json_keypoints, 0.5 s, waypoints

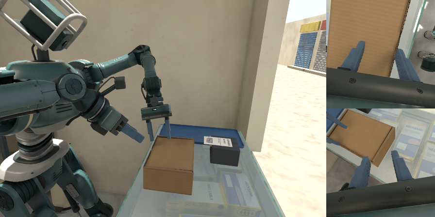R 422 -190 228, 57 47 -67, 64 -77 0, 40. L 457 31 121, 23 -33 -92, -97 0 -24, 57. Base. Camera 569 -691 466, -14 94 -30, 99 15 3
{"right": {"points": [353.3, -246.8, 308.5, 403.2, -167.3, 227.9, 441.4, -213.7, 228.1]}, "left": {"points": [429.4, 69.6, 231.2, 419.7, 30.6, 111.8, 494.3, 30.4, 130.6]}, "base": [0.0, 0.0, 0.000]}

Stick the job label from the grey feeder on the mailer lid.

{"right": {"points": [353.7, -246.7, 308.2, 403.5, -167.3, 227.6, 441.7, -213.7, 227.8]}, "left": {"points": [489.3, 119.3, 238.8, 529.3, 104.2, 123.8, 573.0, 103.8, 150.4]}, "base": [-0.1, 0.0, 0.000]}
